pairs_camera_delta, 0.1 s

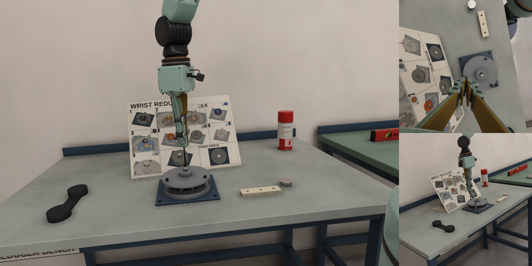R -55 23 809, 7 97 25, -27 26 -93, 4. Base. Camera 367, -6 -97 -25

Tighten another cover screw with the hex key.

position x=-1 y=+2 z=+0 rotation rx=+1.3 ry=+19.3 rz=+4.9 grip=-4 | base forward=+0 left=+0 turn_left=+0.0
